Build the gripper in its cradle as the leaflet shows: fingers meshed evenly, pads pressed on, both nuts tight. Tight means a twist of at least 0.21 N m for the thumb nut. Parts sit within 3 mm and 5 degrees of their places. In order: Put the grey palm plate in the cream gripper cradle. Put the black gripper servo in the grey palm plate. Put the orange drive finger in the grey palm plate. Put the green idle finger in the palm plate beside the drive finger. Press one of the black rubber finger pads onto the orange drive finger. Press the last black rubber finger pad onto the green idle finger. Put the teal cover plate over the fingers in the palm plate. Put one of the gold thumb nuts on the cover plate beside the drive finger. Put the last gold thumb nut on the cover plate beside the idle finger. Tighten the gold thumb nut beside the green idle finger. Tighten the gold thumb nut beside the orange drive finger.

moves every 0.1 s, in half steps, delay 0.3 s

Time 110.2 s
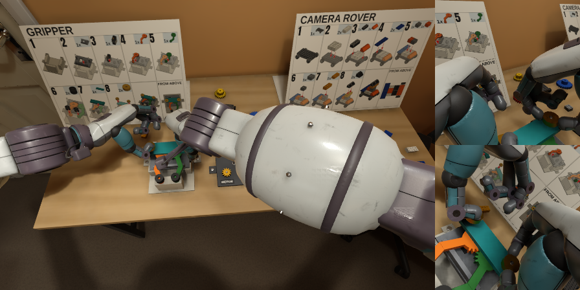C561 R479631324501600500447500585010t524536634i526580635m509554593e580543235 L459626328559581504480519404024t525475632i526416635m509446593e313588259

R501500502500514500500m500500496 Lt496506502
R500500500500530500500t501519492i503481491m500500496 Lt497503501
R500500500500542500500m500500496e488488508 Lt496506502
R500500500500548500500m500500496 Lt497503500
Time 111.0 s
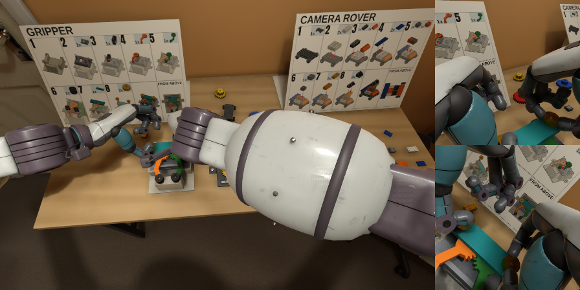C561 R479631324499600500472500596007t521538632i526577634m509553584e579542236 L459627328559581504480519404024t525475632i526416635m509446593e314588259

Lt496506502
Rt508520491i503483492m500502498 Lt497503500
R501500502500502500500 Lt496506502
Lt497503501
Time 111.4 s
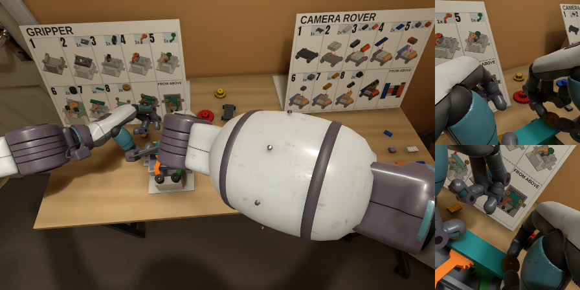C561 R479631324500600500489500599007t519538632i527576634m509554580e575540238 L459627328559581504480519404024t525475632i526416635m509446593e314588259

Lt496506502
Lt497503500
R501502502500512500500 Lt496506502
R500502500500524500500 Lt496503501
R500502500499522498500t509520490i503484492 Lt496506502
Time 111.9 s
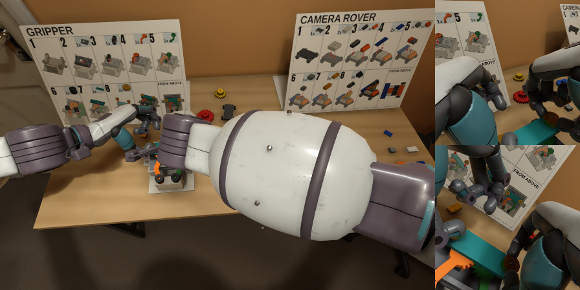C561 R479631324500600500490500599008t519538633i527576634m509556578e575540238 L459626328559581504480519404024t525475632i526416635m509446593e313588259

R501502502499512498500 Lt497503500
Lt496506502
Lt497503500
Lt496506502
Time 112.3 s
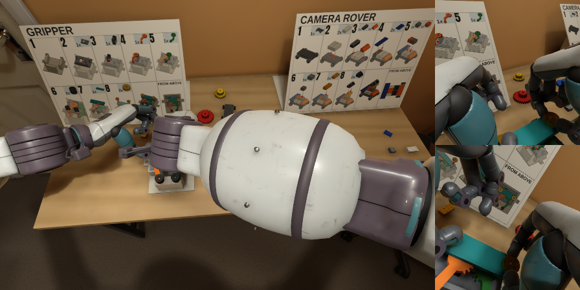C561 R479631324500600500501500600008t519538632i527576634m509556578e573539240 L459626328559581504480519404024t525475632i526416635m509446593e314588259

Rt510520491i503484493 L501502502500500500500t497503501
Lt496506502
Lt497503500
hold
hold
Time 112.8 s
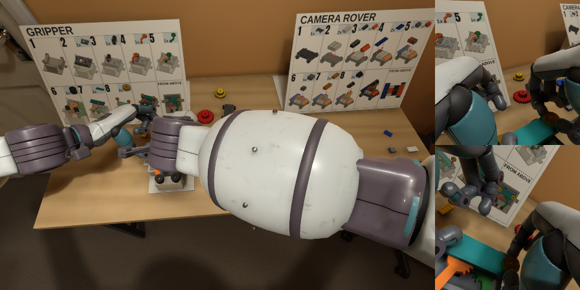C561 R479631324500600501502499600008t520538632i527576634m509556578e573539240 L459626328558581504480519404025t524476632i526416635m509446593e314588259

L501500502500500500500t499502500
hold
Lt499505502
L498502501t500500502
L500500500t501495500
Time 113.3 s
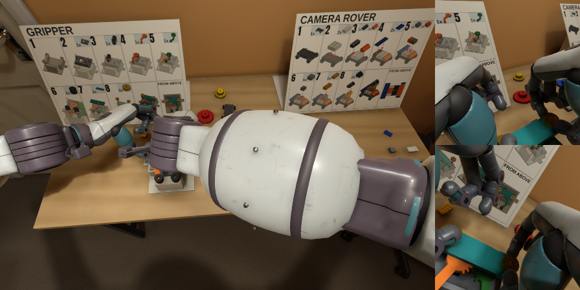C561 R480631324500600501502499600008t521537633i527576634m509556578e573539240 L459626328558581503480518404026t523477632i526416635m509446593e314588259

hold
Rt510520490 Lt500496499
Lt501495500
Lt501495501
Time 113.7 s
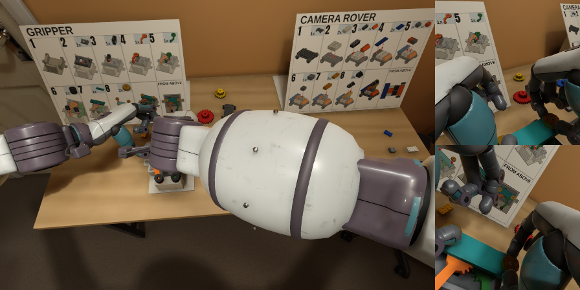C561 R480631324500600501502499600008t521537633i527576634m509556578e573539240 L459626328558581503480518404024t523475633i526416635m509446593e314587259

Rt508517493i502487495 Lt501501501i500499500
Rt502507498i500495498 Lt500499500i500498500
R498502501t499500500i500499500
Rt499500500i500501500
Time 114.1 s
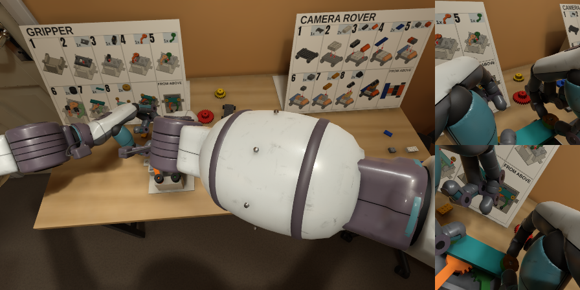C561 R480631324500600501501499600009t523537633i527577634m509556578e573539240 L459626328558581504480519404019t524470633i526416635m509446593e314588259

Rt501499500
hold
R501500502t501497500i499502500
R500496500t502494501i499506500m500499503
R500492500t502494501i498507500m500499507
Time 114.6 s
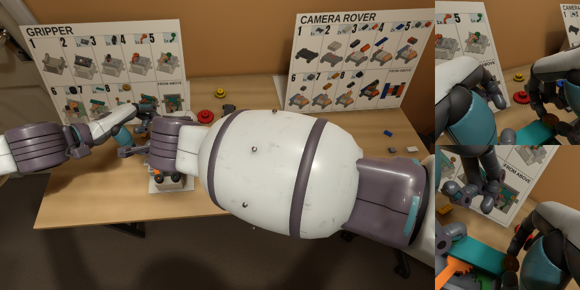C561 R479631324500600501502499600011t521536633i527578635m509556578e573538240 L459626328558581504480519404019t524469633i526414635m509446593e314588259

R498478501501496502500t502497499i499504500m500500507 L499492498503500501500
R499462503500490506500t501501499m500500507 L499484496501498504500
R498460507502474514500m500500507 L497480490497494518500
R495472510503458522500m500499506 L498482486495490531500
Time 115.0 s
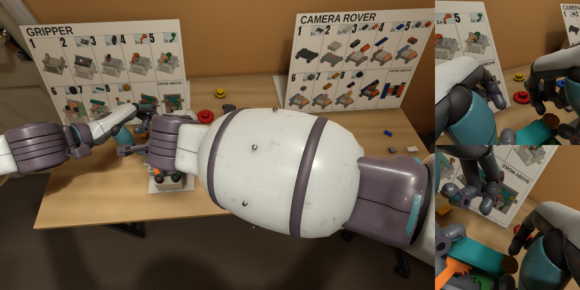C561 R479630324500600500502500600020t523529634i526585635m509555583e573538240 L459626328558581504480519404019t524469633i526414635m509446593e314588259

R498486513502454533500 L500490485495486544500e548426533
R498494515503458543500 L498500486493484550500e564416539
R499502517504470553500 L495508485491484553500
R500510515502482560500e555602468 L493514483491484551500
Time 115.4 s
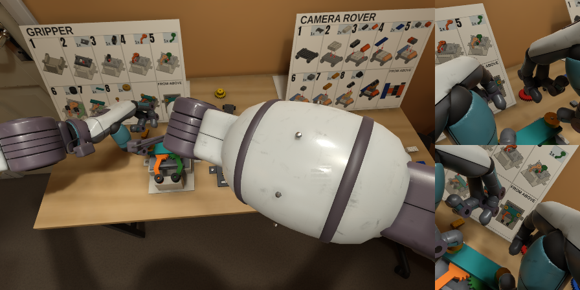C561 R478623325492600501484498599019t524531633i525585635m509555591e579539234 L458622327549587505482515403019t524469633i526414635m509446593e316581261

R502514512500492554500e543600476 L493514483492486542500
R503514510500496542500e530586482 L496512489494490533500
R499508504501498525500 L496508495496494520500
R501504502
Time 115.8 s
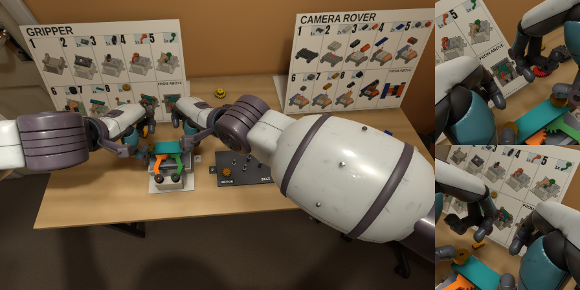C561 R476623328454589496464486592018t524531633i525585635m509554592e589555228 L455625323512599502491503400019t524469633i526414635m509446593e330567269

L497500499
hold
hold
hold
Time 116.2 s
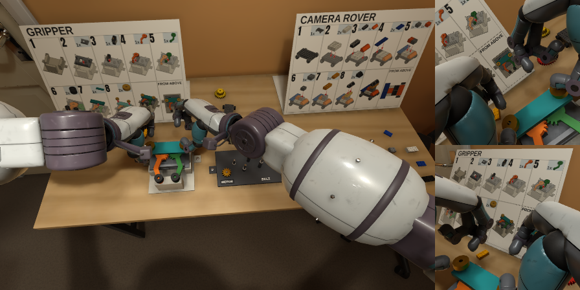C561 R476624330442581496465480592018t524531633i525585635m509554592e593566226 L454626321501600500495500400019t524469633i526414635m509446593e338562272

hold
R499500498 L501502502
hold
hold
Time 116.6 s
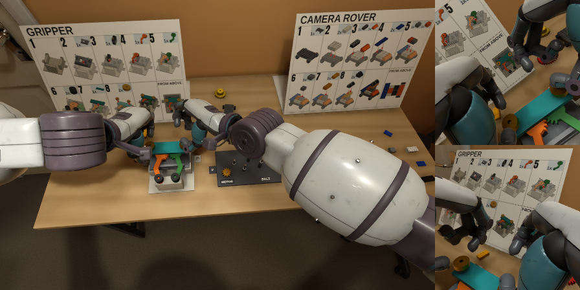C561 R475624329442581496465480592018t524531633i525585635m509554592e593567226 L454626321500600500495500400019t524469633i526414635m509446593e338562272

hold
R502506499 L499508498i500501500
R502512499t500503500i500498500m500500499 L501518497500502500500t500497499i500503499m500500499
R502518499t500501500i500499500m500500501 L502522499t500499500i500501500m499500500
R500518500t500502500i500498500m499500500 L500520500t500498500i500502500
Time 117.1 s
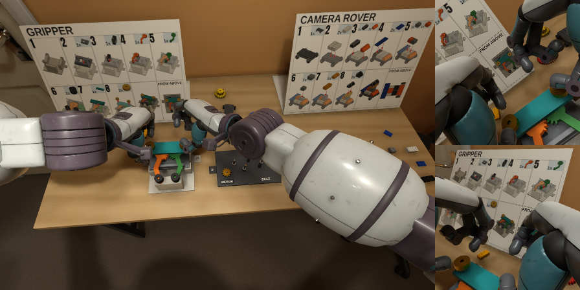C561 R475624329442581496465480592018t524531633i525585635m509554592e593567226 L454626322500600500495500400019t524469633i526414635m509446593e339562272

R496516499t501500500i500500501m500500501 Lt500495499i500504499m500500497
R491516499t500499501 L500504500t500500501i500500501m500500501
Li500499501m500500501
Lt500503501i500498501
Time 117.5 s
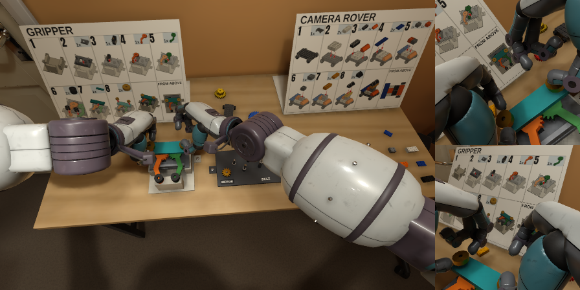C561 R476626329442581496465480592015t525533632i526583635m508554592e594568226 L454630321500600500494500400016t524467633i526416635m508446592e339564273

Rt498497503 Li500499500
hold
Rt497497503
R496514501t497497503
hold
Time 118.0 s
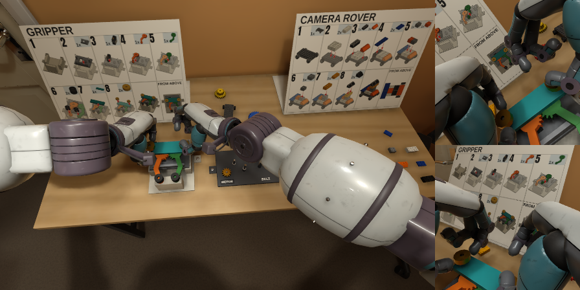C561 R475627329442581496465480592015t526533632i526584636m509554593e593567226 L455630321500600500494500400017t524468633i526416636m508446593e339565273

Rt497497503 L497500503
Rt496496503
hold
L501502502
hold
L494502500
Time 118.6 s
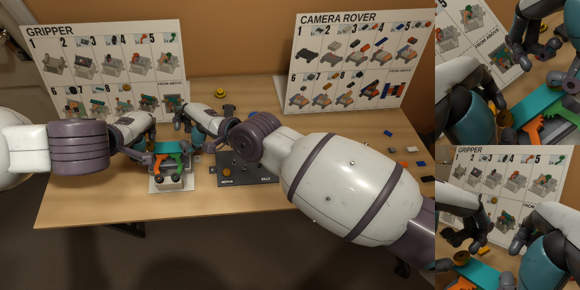C561 R475627329442581495465480592016t525533633i526584636m509554593e593567226 L454630321500600500494500400017t524468633i526416636m508446593e338565272

L480502498e482494491
Rt496496503 L482502495
L500502494
Rt496496502 L521504493
